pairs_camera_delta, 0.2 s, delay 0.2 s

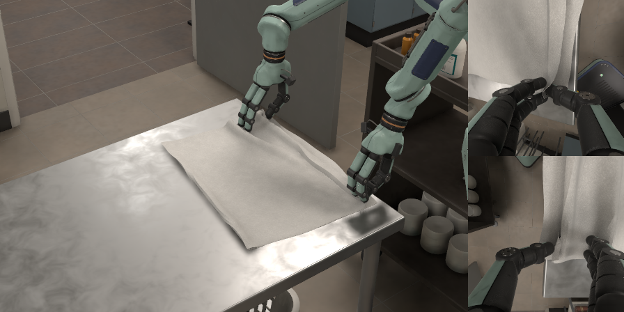R 103 -119 2234, -4 83 55, -82 29 -50, 60, tips 0 4 167, 15 86 179, -15 87 179. L 316 88 1906, -32 89 34, 75 2 66, 0, tips 0 10 175, 15 -8 176, -15 -7 176. Camera 1191, 0 -82 -57

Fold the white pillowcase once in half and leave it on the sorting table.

R: position x=+0 y=+2 z=+2 rotation rx=+0.2 ry=+0.2 rz=-0.3 grip=+3 thumb thumb_x=+0 thumb_y=+0 thumb_z=+0 index index_x=+0 index_y=+4 index_z=-1 middle middle_x=+0 middle_y=+2 middle_z=+0 | L: position x=+0 y=+0 z=+0 thumb thumb_x=+0 thumb_y=-2 thumb_z=-1 index index_x=+0 index_y=+2 index_z=-1 middle middle_x=+0 middle_y=+1 middle_z=+0
